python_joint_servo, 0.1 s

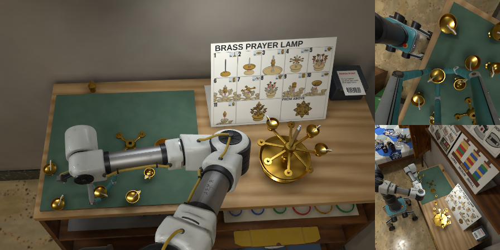R joints 71 32 -91 130 68 -92 103, 401 -18 38, 0 0 -100, 100 -10 0, 35, tips 0 -24 199, 21 12 199, -20 12 199. Torso joints 366. Base. Camera -124 -221 1183, 55 -6 -83, -7 -100 3
arm.servo_j([1.233, 0.563, -1.597, 2.267, 1.186, -1.605, 1.802])
arm.gripper.move(0.035)
arm.move_thumb(0.000, -0.024, 0.199)
arm.move_index(0.021, 0.012, 0.199)
arm.move_middle(-0.020, 0.012, 0.199)
torso.move(0.366)
base.move(0.000, 0.000, 0.000)

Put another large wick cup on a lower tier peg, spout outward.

arm.servo_j([1.269, 0.564, -1.579, 2.287, 1.234, -1.619, 1.816])
arm.gripper.move(0.021)
arm.move_thumb(0.000, -0.022, 0.198)
arm.move_index(0.018, 0.010, 0.198)
arm.move_middle(-0.017, 0.010, 0.198)
torso.move(0.367)
